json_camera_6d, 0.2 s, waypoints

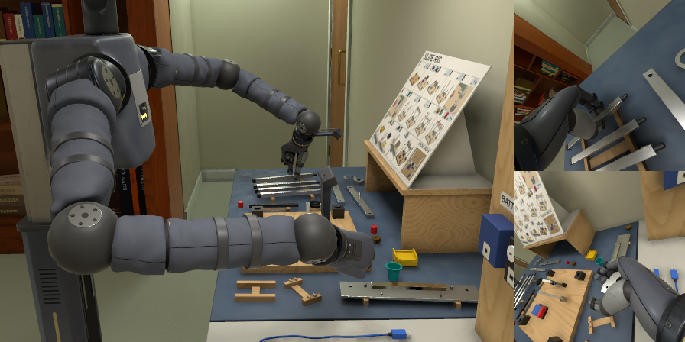R 152 140 929, -16 19 97, 97 19 13, 36, tips 15 22 124, 24 72 125, 6 73 125, -10 40 66, -21 39 60. L 124 14 1615, -14 95 28, 14 30 -94, 6, tips 16 -38 122, 24 -60 125, 4 -59 124, -10 -41 57, -21 -40 52. Base. Camera 1362, -2 -95 -30
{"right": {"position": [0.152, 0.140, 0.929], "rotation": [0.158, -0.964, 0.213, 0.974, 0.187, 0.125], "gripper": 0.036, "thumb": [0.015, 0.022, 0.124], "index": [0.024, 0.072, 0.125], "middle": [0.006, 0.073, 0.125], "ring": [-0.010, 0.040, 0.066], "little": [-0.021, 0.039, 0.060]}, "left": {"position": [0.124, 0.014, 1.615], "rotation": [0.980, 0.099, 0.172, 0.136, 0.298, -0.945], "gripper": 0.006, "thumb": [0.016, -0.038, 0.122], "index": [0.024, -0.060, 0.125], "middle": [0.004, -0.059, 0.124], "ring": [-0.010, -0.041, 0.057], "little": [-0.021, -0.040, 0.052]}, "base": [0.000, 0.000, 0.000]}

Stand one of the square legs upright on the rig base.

{"right": {"position": [0.152, 0.140, 0.929], "rotation": [0.158, -0.964, 0.213, 0.974, 0.187, 0.125], "gripper": 0.036, "thumb": [0.015, 0.022, 0.124], "index": [0.024, 0.072, 0.125], "middle": [0.006, 0.072, 0.125], "ring": [-0.010, 0.041, 0.065], "little": [-0.021, 0.039, 0.060]}, "left": {"position": [0.123, 0.002, 1.610], "rotation": [0.980, 0.100, 0.172, 0.135, 0.298, -0.945], "gripper": 0.000, "thumb": [0.020, -0.068, 0.106], "index": [0.021, -0.042, 0.117], "middle": [0.005, -0.043, 0.116], "ring": [-0.011, -0.042, 0.057], "little": [-0.021, -0.040, 0.052]}, "base": [0.000, 0.000, 0.000]}
